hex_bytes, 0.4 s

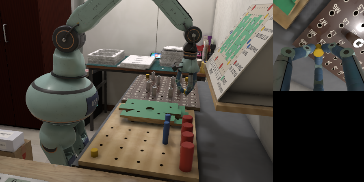R 240 354 1070, -1 100 -1, -7 0 100, 15, tips 0 -16 146, 13 8 146, -13 8 146. Base. Camera 1311, 1 32 95, 100 -3 0

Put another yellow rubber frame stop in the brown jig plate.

78C86A8FC800800800FF78007C082D84682684D7C682684D800800800
